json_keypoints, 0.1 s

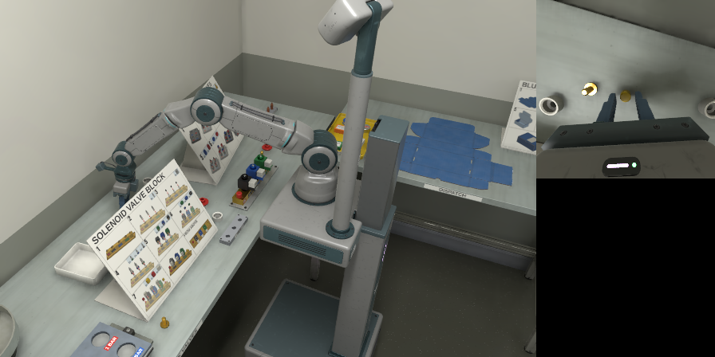R 701 247 33, 16 7 -98, 37 -93 0, 33. Base. Camera -323 1230 1148, 33 -73 -60, -90 -43 1
{"arm": {"points": [682.3, 238.5, 150.8, 691.6, 271.5, 32.7, 711.3, 222.0, 32.5]}, "base": [0.0, 0.0, 0.000]}

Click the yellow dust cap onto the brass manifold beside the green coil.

{"arm": {"points": [682.1, 238.6, 139.6, 691.5, 271.6, 21.6, 711.2, 222.1, 21.4]}}
